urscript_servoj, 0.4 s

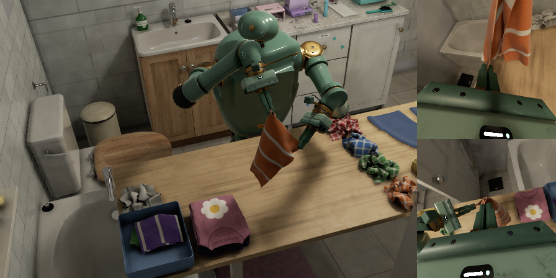R joints 118 32 -60 97 113 -125 101, 592 -146 432, 70 11 -70, 6 -99 -9, 2. L joints 80 0 -27 78 87 -100 -15, 648 -53 299, 38 -73 -56, -90 -14 -42, 2. Torso joints 238. Base. Camera 1690 -587 1243, -77 16 -62, 26 96 -7
servoj([2.0540, 0.5505, -1.0397, 1.6904, 1.9748, -2.1771, 1.7649]) # right
rq_move(250) # right
servoj([1.4014, -0.0059, -0.4757, 1.3622, 1.5190, -1.7536, -0.2553]) # left
rq_move(250) # left
set_torso([0.238])
set_base([0.000, 0.000, 0.0000])

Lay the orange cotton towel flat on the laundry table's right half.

servoj([1.9613, 0.5560, -0.9717, 1.7200, 1.8906, -2.1553, 1.4377]) # right
rq_move(247) # right
servoj([1.4569, 0.0368, -0.5192, 1.3759, 1.5125, -1.8383, -0.2438]) # left
rq_move(247) # left
